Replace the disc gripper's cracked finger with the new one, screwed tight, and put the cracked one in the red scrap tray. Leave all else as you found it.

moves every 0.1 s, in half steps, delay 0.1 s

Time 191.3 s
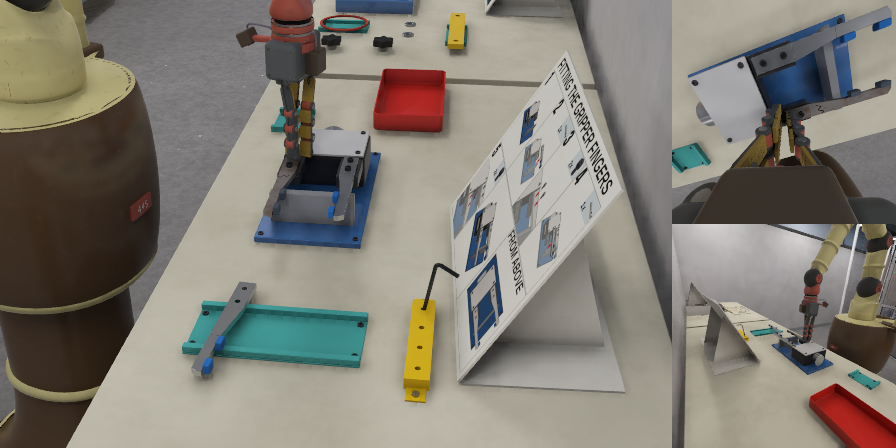C530 R481650569499600500464500407008e421496582

R497498503500428500500
R497498503500426500500
R496498502500426500500
R496498502500426500500
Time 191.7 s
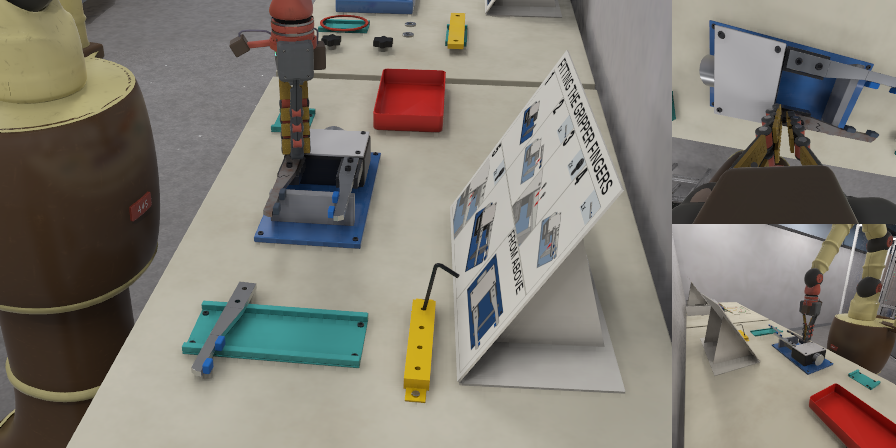C530 R481650570499600500519500402008e421496582

R496498502500426500500
R496498502500426500500
R494498501500426500500
R496498499500426500500
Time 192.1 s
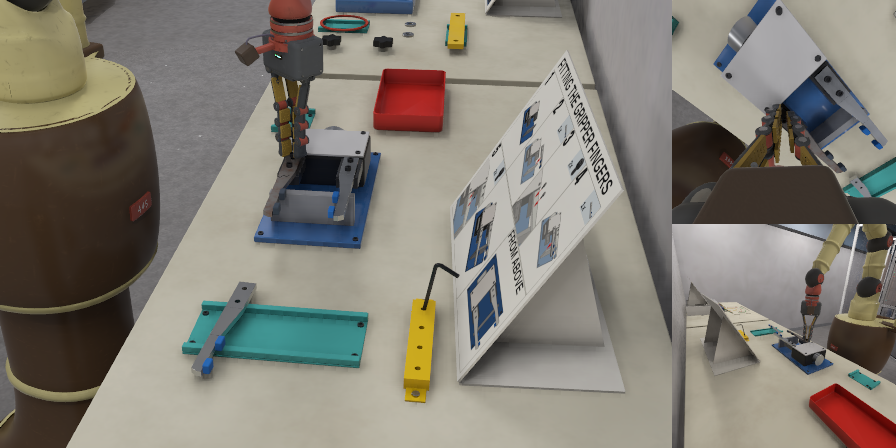C530 R481650571499600500568500426008e421496582

R496498499500426500500
R494498498500426500500
R494500498500426500500
R494498498500426500500
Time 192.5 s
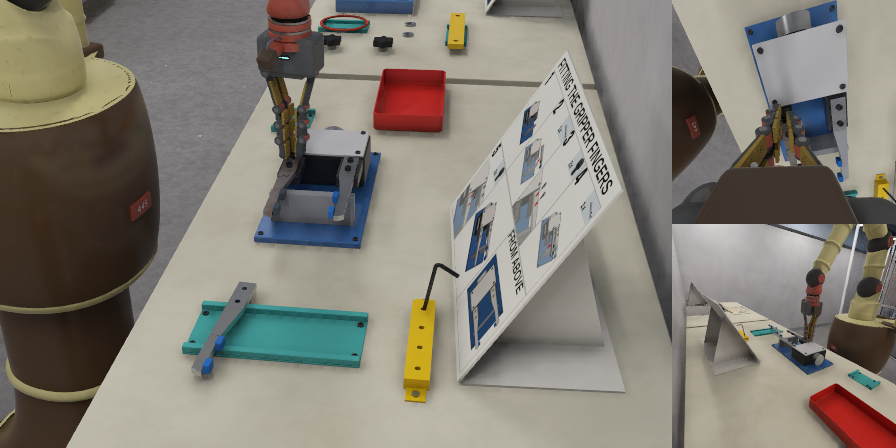C530 R480650571499600500596501473008e421496583

R494498498500426500500
R494496498500426500500
R495496496500426500500
R495494496500426500500
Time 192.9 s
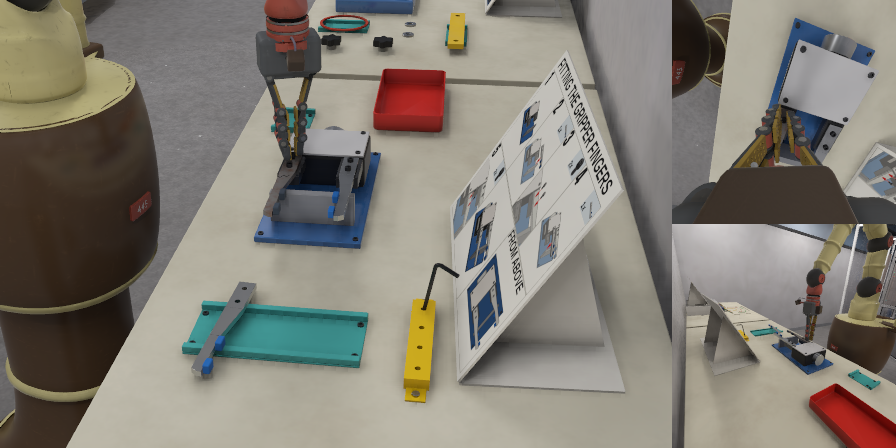C530 R479650571499600500598501521008e420495583

R495494496500426500500
R495494496498428499500
R497494495498436499500
R497492495500446500500
